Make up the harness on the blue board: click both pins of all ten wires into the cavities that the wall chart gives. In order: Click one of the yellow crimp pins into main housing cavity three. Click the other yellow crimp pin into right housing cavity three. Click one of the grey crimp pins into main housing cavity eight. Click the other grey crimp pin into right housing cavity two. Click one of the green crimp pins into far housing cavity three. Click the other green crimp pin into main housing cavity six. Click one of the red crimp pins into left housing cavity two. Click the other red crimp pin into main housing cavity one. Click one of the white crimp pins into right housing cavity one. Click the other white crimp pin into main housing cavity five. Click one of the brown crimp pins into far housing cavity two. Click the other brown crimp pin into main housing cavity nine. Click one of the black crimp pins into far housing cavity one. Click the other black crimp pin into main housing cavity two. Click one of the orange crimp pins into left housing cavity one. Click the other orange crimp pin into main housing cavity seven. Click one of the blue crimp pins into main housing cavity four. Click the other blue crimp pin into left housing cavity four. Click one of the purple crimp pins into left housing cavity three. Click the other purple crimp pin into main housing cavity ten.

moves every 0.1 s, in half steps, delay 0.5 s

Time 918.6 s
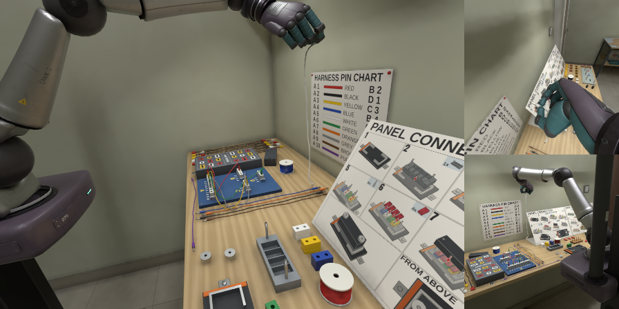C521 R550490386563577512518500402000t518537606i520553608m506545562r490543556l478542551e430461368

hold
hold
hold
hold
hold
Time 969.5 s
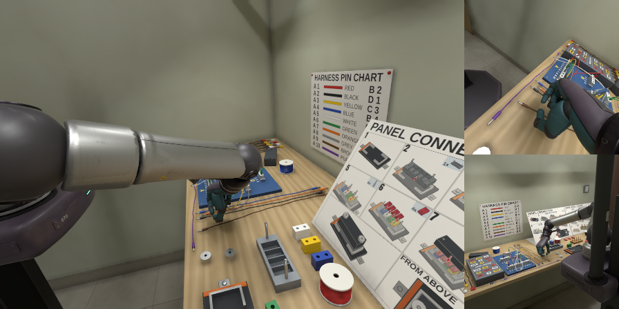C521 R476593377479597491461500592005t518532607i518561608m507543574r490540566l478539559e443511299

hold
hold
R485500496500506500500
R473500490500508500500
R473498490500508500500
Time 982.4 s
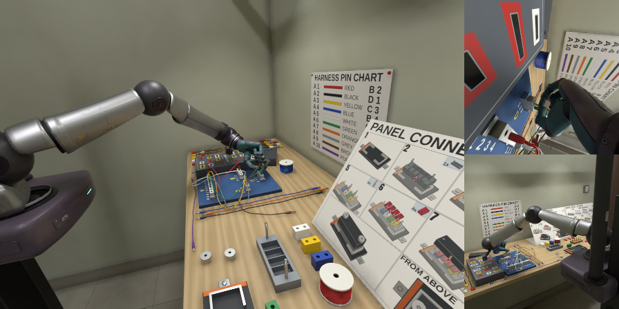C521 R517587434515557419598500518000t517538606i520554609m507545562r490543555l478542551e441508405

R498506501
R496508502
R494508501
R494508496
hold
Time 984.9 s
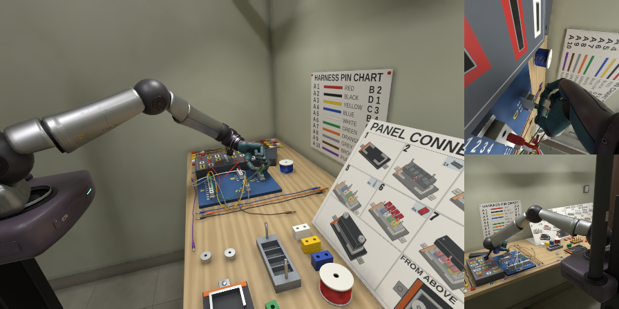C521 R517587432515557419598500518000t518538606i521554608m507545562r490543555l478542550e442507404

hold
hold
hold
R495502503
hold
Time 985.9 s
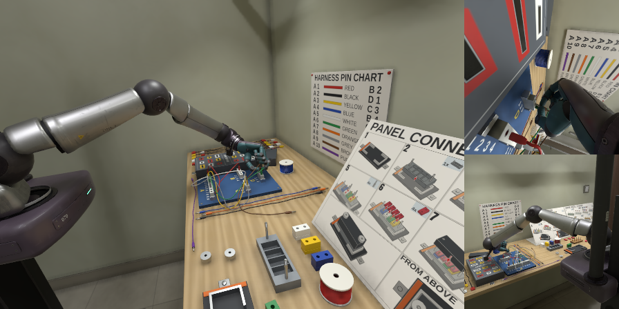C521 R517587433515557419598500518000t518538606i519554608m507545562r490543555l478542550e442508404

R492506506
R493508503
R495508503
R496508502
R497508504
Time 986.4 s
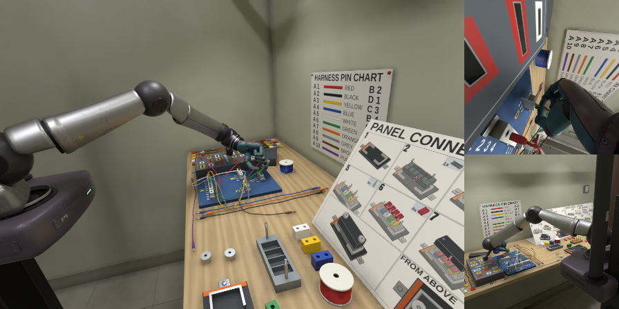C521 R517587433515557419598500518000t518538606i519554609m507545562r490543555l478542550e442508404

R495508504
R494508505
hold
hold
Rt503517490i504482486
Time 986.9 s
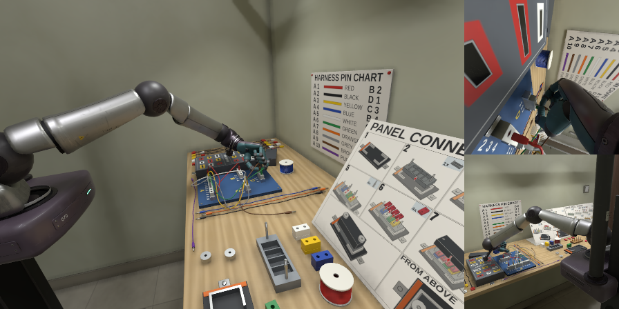C521 R517588433515557419598499518000t518538606i519554609m507545562r490543555l478542550e442509404

hold
R495506503
hold
hold
hold
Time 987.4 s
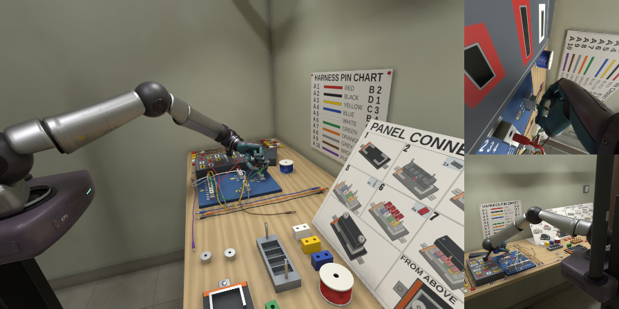C521 R517588433515557419598499518000t518539606i519554609m507545562r490543555l478542550e442509405

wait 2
R495504504
R494504507
R495504509
R495506509t505517490i505481485
hold
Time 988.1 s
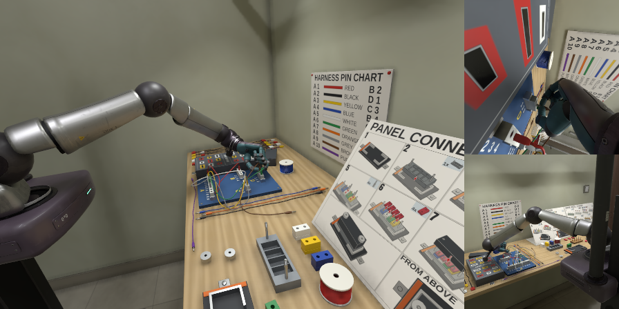C521 R517588434515557419598499518000t517539606i519554609m507545562r490543555l478542550e442509405

R495506503
hold
R496504502
hold
R497506504
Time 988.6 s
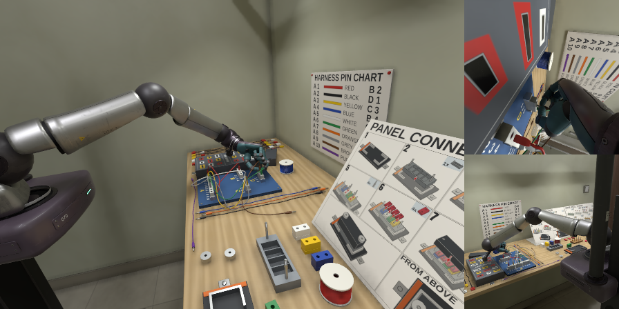C521 R517588434515557419598500518000t517539606i519554609m507545562r490543555l478542550e441510405

R496506502
hold
hold
hold
hold
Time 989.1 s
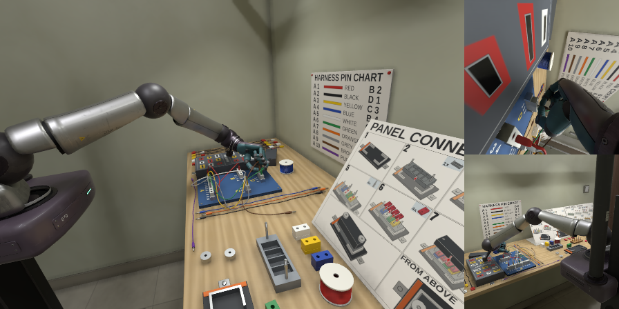C521 R517589434515557419598500518000t517539606i519554609m507545562r490543555l478542550e441510405

R496502500t502509495i502490493
R499496498t499500500i500499500
R500486496503500501500t500498500i499502500
R503474492505500502500t500495500i498504500
R505466487509500500500t501493500i499508499m500499503r500499502l500499501
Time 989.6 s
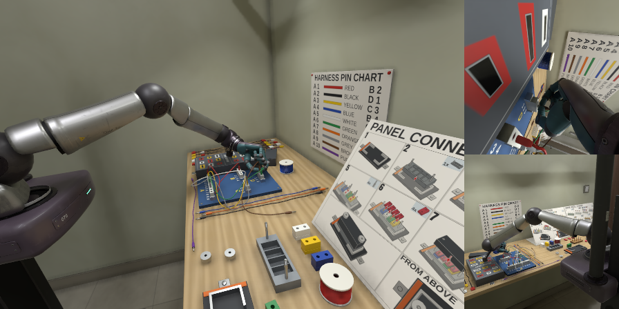C521 R517589434515557419598500518000t517539607i519554609m507545562r490543555l478542550e441510405

R505466487509500500500i499506499m500498507r500498506l501498505
R502476490507500501500t500498500i499503499m500499508r500499504l500499504
Rt500501500i500500499m499499507r500497504l501498504
Rm499500505r500499505l500499504
R499498498t500505500i501495500m500500504r500499506l501499505
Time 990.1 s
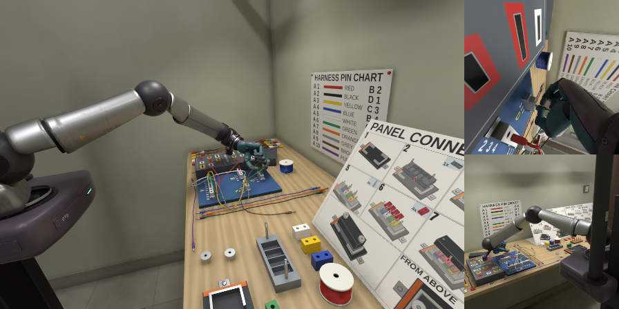C521 R517587434515559420598500518001t517536606i519557609m507545562r490543555l478542550e442508404

hold
R499500498i500495500
Ri501495500
Rt500501500i501495500
Rt500501500i501495500
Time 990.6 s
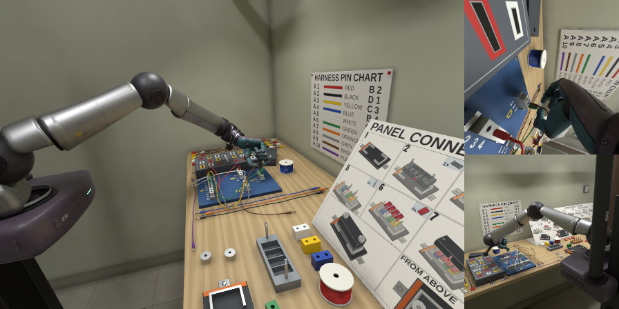C521 R518583433514562423598500518005t518533606i518561608m506543572r490540562l478539556e442503402

Rt500502500i500495499
Rt500504500i500495498
hold
Rt500505499
Rt500504498i501495497
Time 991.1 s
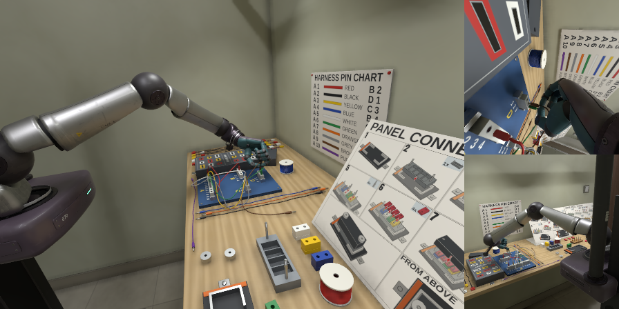C521 R518584433514562423598500518000t518537607i519553608m507544574r490540566l479539560e442503402

Rt501511493i502489492m500500497r500500497l500500498
Rt503516489i504484488l501500497
Rt502512492i503488491m500500497r500500497
Rt501508496i502492495m500500497r500500497l501501497
Rm500500497r500500497
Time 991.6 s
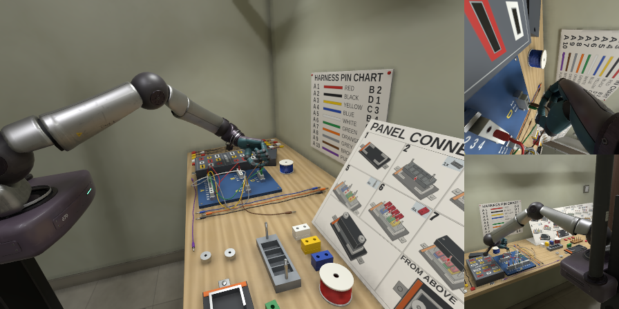C521 R518584433514562423598500518000t517539607i519551609m507544574r490540566l479539560e442503402

R498500496m500500497l500500498
R496506497i502492495m500500497r500500497l500500498
R496512497m500500497l500500498
R495520498t501510494i502491494m500500497r500501497l500501498
R492524497t501512493i502489493m500500497l500501498
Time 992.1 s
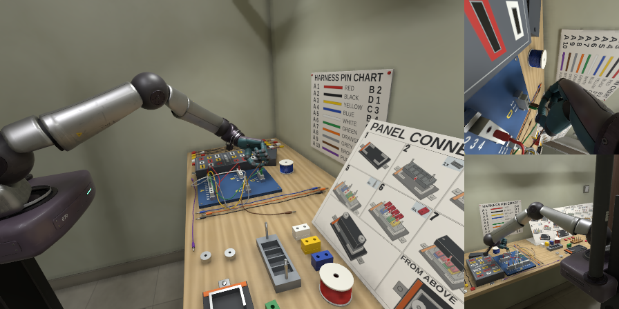C521 R518584433514562423598500518000t518540606i520549607m507544570r490540563l479539557e442503402

R491528495t502512493
R489530496t502513493i503488493m500501498r500501499l500501499
R491524495t502513492i503487492m500501500r500502499
R488522494t502514492
R489522496i503487491
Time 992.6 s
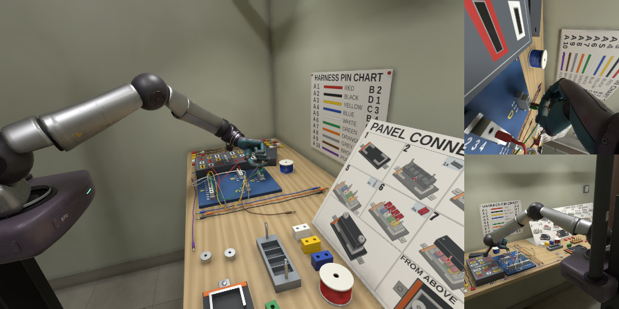C521 R518584433514562423598499518000t518540606i520549607m507544566r490540559l479540553e442504402

R491522500t502515491i503486491
R493522499
R496522500t502516490i503485490
R497522499t503516490
hold
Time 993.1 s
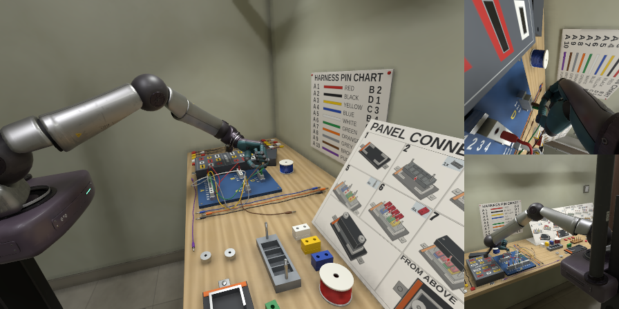C521 R517586433515562423598499518000t518541606i520550606m507545564r490543557l478541551e442504402

R496522497t502513492i503487492
Rt502510494i502490494r499500501l500500501
Rt501507496i501492496m499500502
Rt501504498i501495498m499499503r500499502l501499502
Rt501503499i501496499m500499504r500499503l501499503
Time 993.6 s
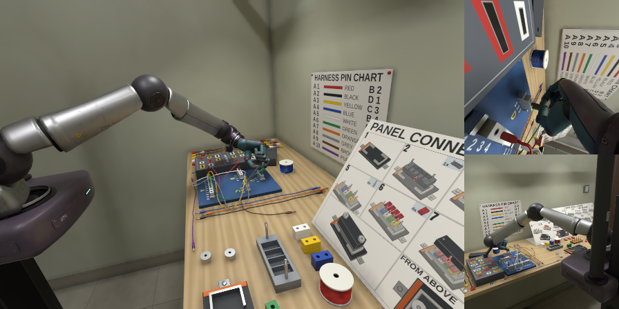C521 R517586433515562423598499518000t517541605i520550606m507545564r490543557l478541551e442505402

Ri500496499m500499504r500499504
Rl500499502
Rm500500502l500499502
hold
hold
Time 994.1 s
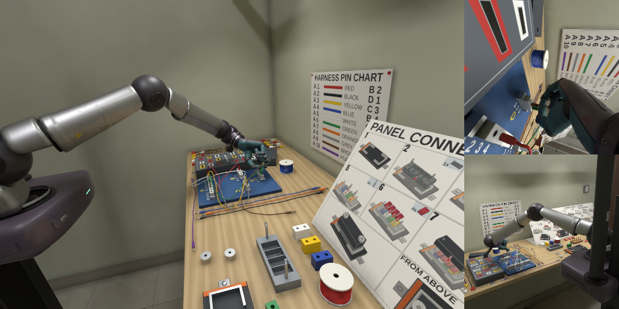C521 R518586433515562423598499518000t517540605i520549606m506544566r490542558l478541553e442505402

Rt504505499i501494496
hold
Rt504506499i501492496m500500499l501501499
Rt504507498i501492495r500500499
hold
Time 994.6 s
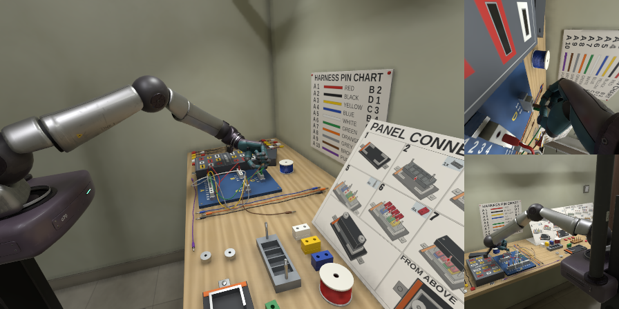C521 R518587433515562423598499518000t514540604i520551608m506544570r490541562l478539556e442505402

Rt505508498i502491495m500500499l500500499
hold
Rt505509497i502490494m500500499r500500499l500500499
hold
Rt505510496i502489493m500500499r500500499
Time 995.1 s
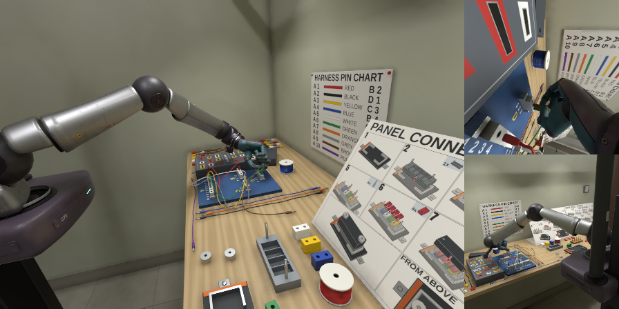C521 R518587433515562423598499518000t514540604i519551607m507544569r490541561l479540556e442505402

hold
Rt505511495i502488492m500500498r500501499l500501499
hold
Rt505512495i502487491r500501499
hold
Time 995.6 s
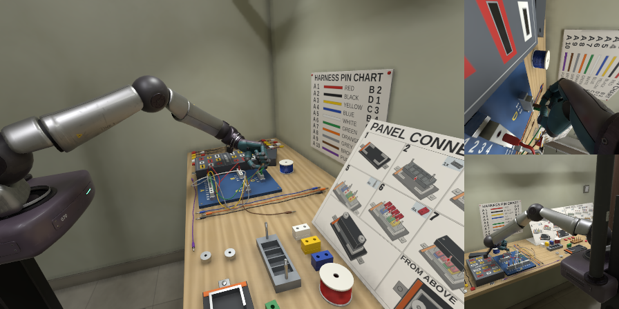C521 R518587433515562423598499518000t514541604i519551608m507544568r490541560l478540555e442505402

Rt506513494i503486490m500501499r500500499l501500499
hold
hold
Rt507514492i504485489m500500499r500500499l500500499
hold
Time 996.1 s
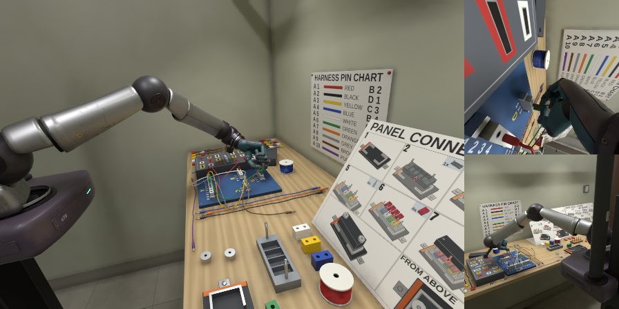C521 R518587433515562423598499518000t514541604i520550607m507544566r490542559l478541554e442505402

hold
Rt507515491i504484488m500500499r500501499l500501499
hold
hold
hold
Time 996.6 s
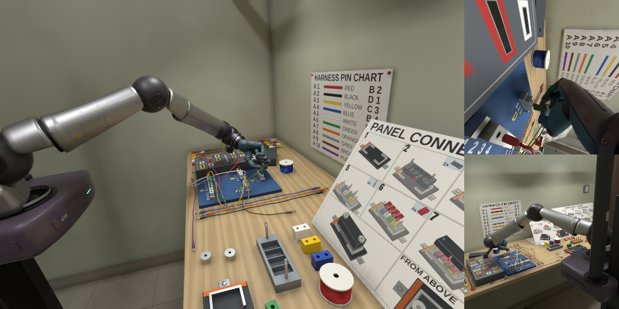C521 R518587433514562423598499518000t513542604i520550607m507545565r490542558l479541552e442505402

hold
hold
hold
hold
hold
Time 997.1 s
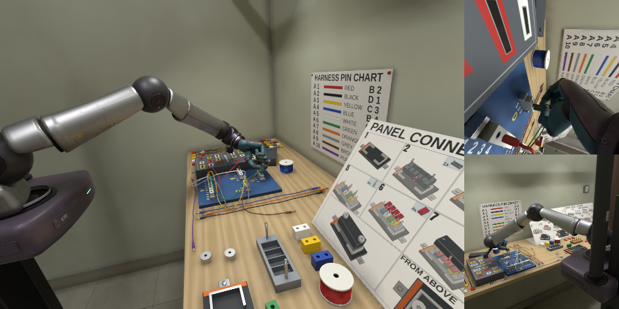C521 R518587433514562423598499518000t513542604i520549607m507544564r490543557l478542551e443505402

hold
hold
hold
hold
hold
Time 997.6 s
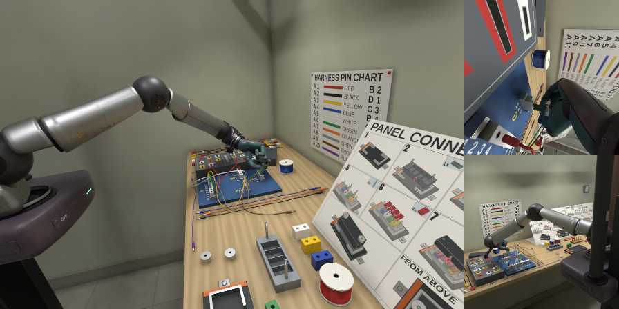C521 R518587433514562423598499518000t513542604i520549606m507544564r490543557l478542551e442505402

hold
R493502499e505504496
R493494499m500501499r500500499
R493492499t506510495i502490493m500500502r500499501l501499501
Rt504499500i500502499m500500504r500498504l501498505
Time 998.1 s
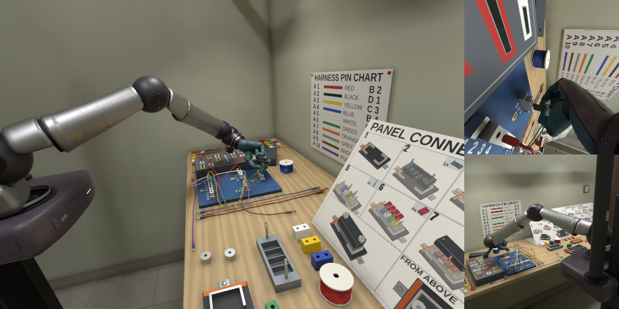C521 R518587433514562423598499518000t513542604i520549606m507544564r490543557l478542551e442505402

R495494498t503491503i498511501m500500507r500498505l501498507
Rt504489503i498512501m500499505r500499504
Rt503490503i498511501m500500503l500499504
Rt501496500i499505501m499500502r500500502l500500502
Rt500500499i500501500m499500502r500500502l500500501
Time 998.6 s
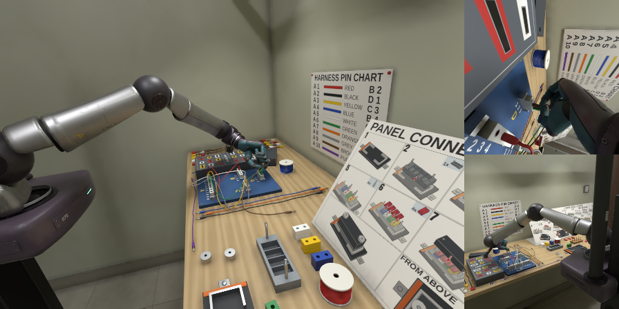C521 R518586433514562423598500518000t514542605i520549607m507545564r490542557l478541552e443505401

Ri500498500m500500502r500500502
R496496502m500500502r500500502
R497492508m500500502r500500502
R495484518
R494472525
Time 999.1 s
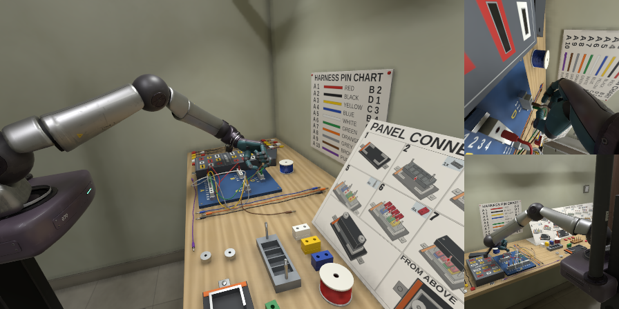C521 R517586433514562423598500518007t518531608i518563608m507544570r490541562l479539559e443504401

R492442530m500500501
R493416528502502499500
R496414506512510497500
R500432478523520492500
R507454455532528489500
R509468445536530487500e519456447
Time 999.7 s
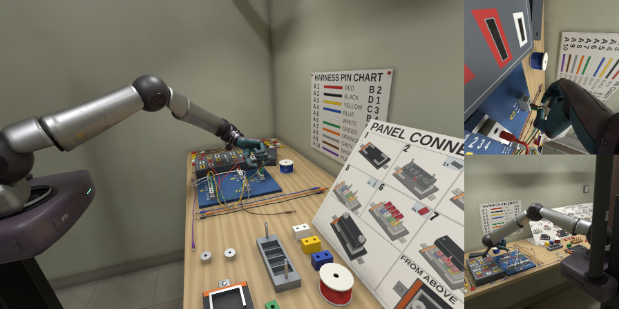C521 R517584435514562423598500518005t518532606i518562608m506544573r490541566l479539559e442505403

R511480439536532487500
R509488436533534486500
R509494436533536486500
R509498434532536487500
R509502434532536487500
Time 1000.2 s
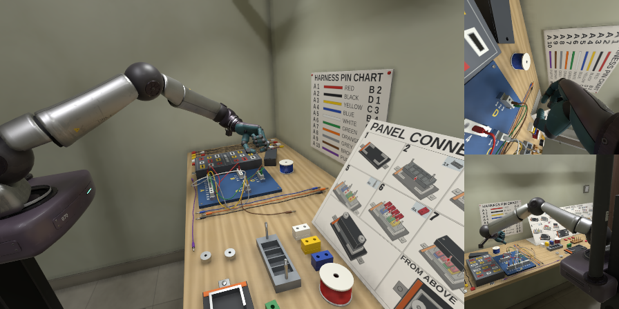C521 R517570436510569428599495509005t518532606i518561608m506544574r490541566l479539559e441496400

R511504435531536485500
R511506435531538485500
R511506435529538486500
R509506436529540486500e512488455
R509504436526540485500e512490455
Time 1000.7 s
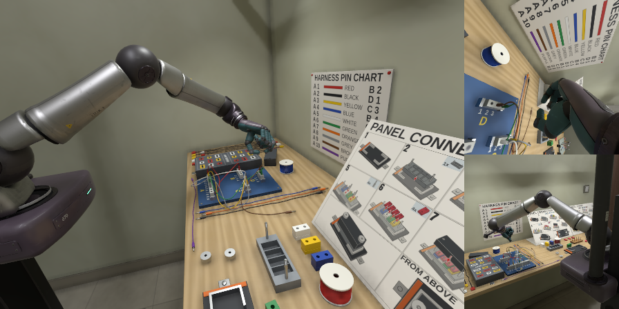C521 R519568424502584446598486483005t518532606i518561608m506544574r490541566l479539559e444488389

R509504436526540485500
R509504436526540485500
R509506436524540486500
R509510436524542484500
R508514438522542485500
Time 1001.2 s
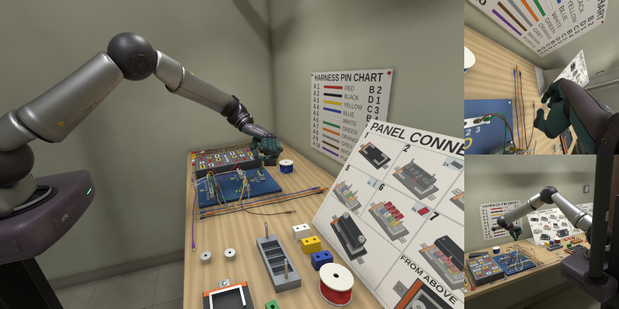C521 R521570412499594465587484454005t518532606i518561608m506544574r490541566l479539559e446483380

R507520441522542485500
R508526443519544484500
R507532446519544484500
R506540453516544483500e517526481
R504544458516544483500
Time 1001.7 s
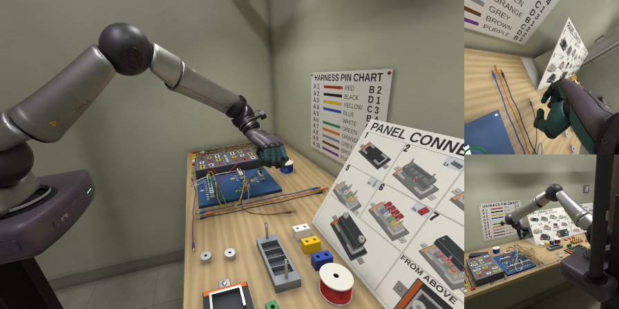C521 R524572400502599483569486428005t518532606i518561608m506544574r490541566l479539559e447481371

R503550465515544484500
R502552468515544484500
R502562471513542485500
R503562470511538486500
R502546477506526490500
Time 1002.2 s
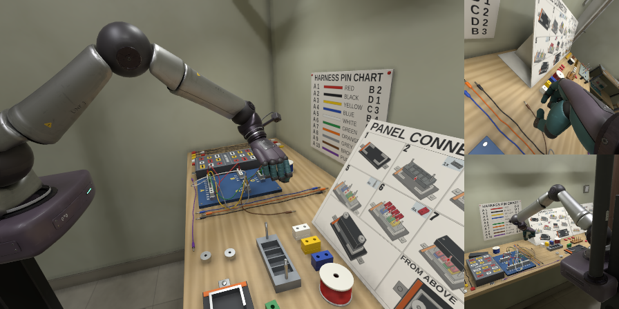C521 R526578389510599496542492409005t518532606i518561608m506544574r490541566l479539559e449482366

R500524487505514496500
R499506494
hold
hold
hold
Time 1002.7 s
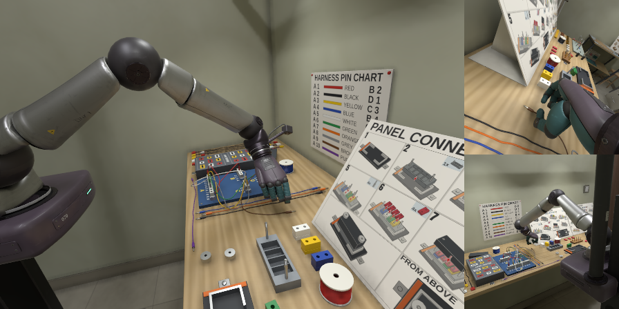C521 R527590383520598501512498401005t518532606i518561608m506544574r490541566l479539559e453490365

R505514502500506500500
R510528506500512500500
R511540508500512500500
R505538506
R501530502
R499522498e506522499
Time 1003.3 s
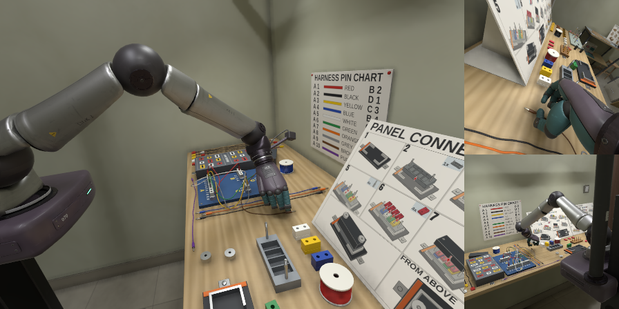C521 R528593381522597501505500400005t518532606i518561608m506544574r490541566l479539559e454492365

R499516498
R499512498
R499508498
hold
hold
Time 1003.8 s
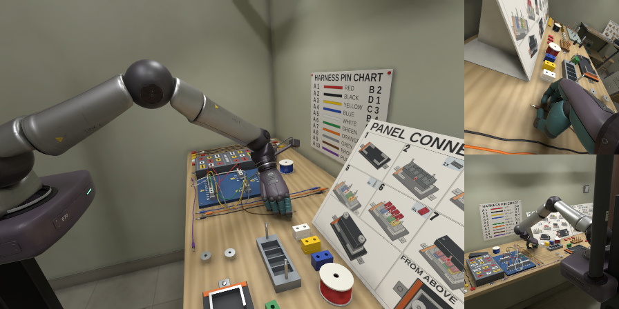C521 R529599382522598500499500400005t518532606i518561608m506544574r490541566l479539559e456499368

Rt500504500i501495500
hold
Rt500504501
Ri500496501
R496506497i500496501
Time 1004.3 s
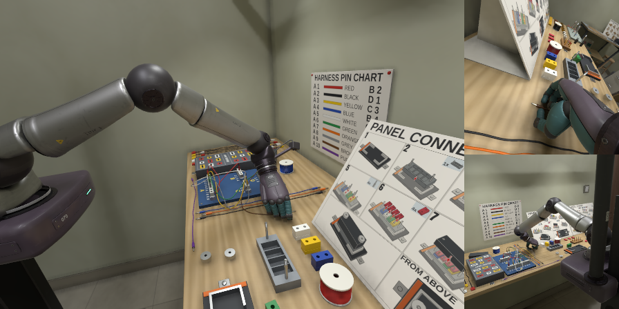C521 R529601382523597500499500400005t518532606i518561607m506544574r490541566l479539559e457501368

Rt500497501i500496501
Rt500500499i500498499
Rt500502498i500498498m500500498r500500499l500500499
Rt500504499i500498499r500500498l500500498
R497506499m500500497
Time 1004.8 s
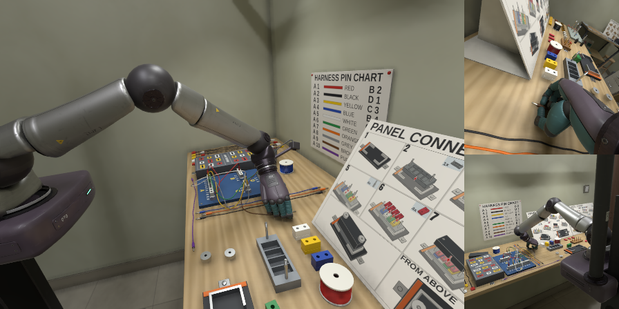C521 R530601383523597500499500400000t518536606i519556607m506544574r490541566l479539559e457501368

Rr500500498
hold
R497502499
R497496499
R497488499
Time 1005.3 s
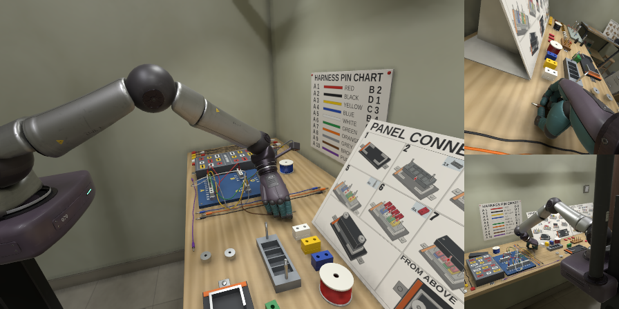C521 R530601382522597500499500400000t518536605i519554606m506544573r490541565l479539559e457501368

R497478499
R496470497t500503499i501496499l500500499
R496464497t500504499i501496498m500500499r500500499
R498468496t500505498i501495497m500500498r500501498l500501498
R499478498t500506497i501494496m500500497r500500497l501501498
Rt500507497m500500497l501501498
Ri501493496m500500497r499500497l500501498
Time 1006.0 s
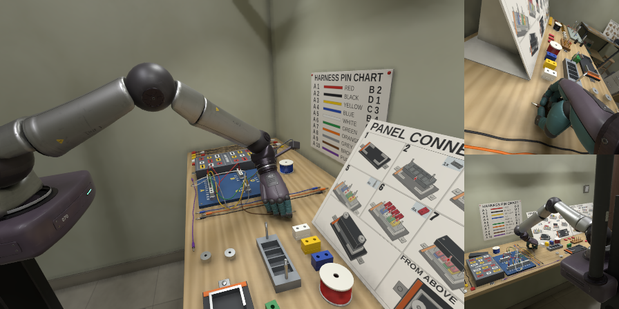C521 R529601382522598500499500400000t518537606i519554608m506544571r490541563l479539557e456500368

Rt501508496m500500497l500500498
Ri502492495m500500497r500501498l500500498
R497494499
R494472501492490502500t501508496m500501498r500501498l500501498
R490446502485480505500e486466502
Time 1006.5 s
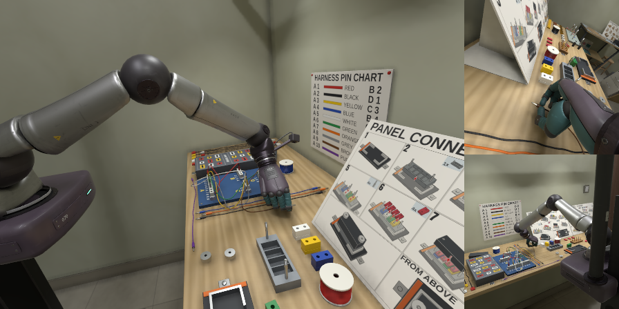C521 R529595382522598500499500400000t518537606i519554608m506544568r490541560l479540555e455496367

R488428503477470507500e481456507
R486426504474464510500m500500499r500501499
R486426504472462511500
R486426504470462512500t501510494i500490493
R481428507469462515500t501512493i500488492
